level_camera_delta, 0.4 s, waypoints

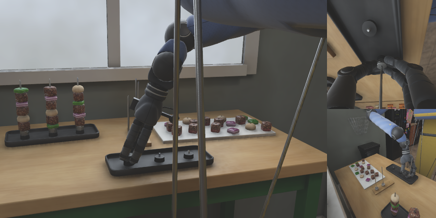R -86 375 911, -37 93 0, -1 0 -100, 15, tips 0 -22 177, 15 16 177, -15 16 177. Camera 414, 0 26 97, 100 -2 0

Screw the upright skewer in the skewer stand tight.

R501500496500573501485t500525489i500485494m500486495
